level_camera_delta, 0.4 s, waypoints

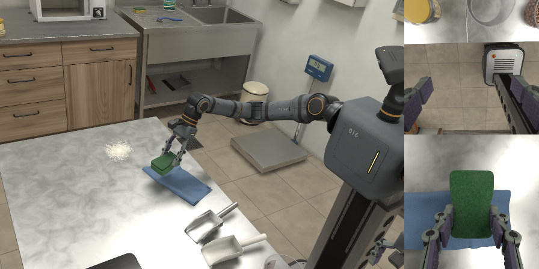R -7 809 1069, -34 88 -34, -73 -2 68, 48. L 532 661 501, 0 100 0, -53 0 85, 106. Camera 900, 7 54 84, 99 -14 0

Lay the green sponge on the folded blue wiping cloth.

R550544508501498497499 L500500500500500500500
